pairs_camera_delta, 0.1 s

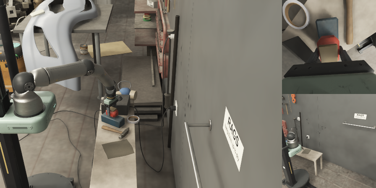R -211 131 2387, 0 87 49, -55 41 -73, 60. Base. Camera 1376, 0 -87 -49

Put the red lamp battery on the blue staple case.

position x=+0 y=+3 z=+2 grip=-14 | base forward=+0 left=+0 turn_left=+0.0
